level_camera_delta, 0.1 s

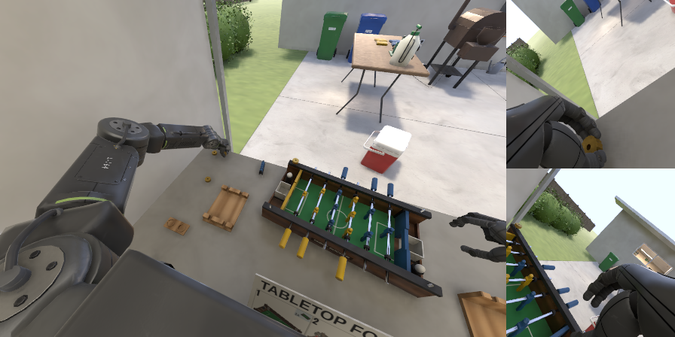R 472 385 138, 1 91 41, 2 -41 91, 38, tips 12 14 105, 20 64 105, 5 65 105, -8 34 56, -18 33 50. L -141 579 610, 0 100 0, -22 0 -98, 15, tips 13 -28 103, 20 -52 104, 5 -58 105, -8 -34 50, -17 -33 45. Base. Camera 609, 0 75 66, 100 0 0

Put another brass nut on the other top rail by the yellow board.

R500500500500500500499t500500500i500500500m500499500r500500499l500500500 L516451469500513500486t499493498i499499500m500509497r500499498l500500499 B500500500
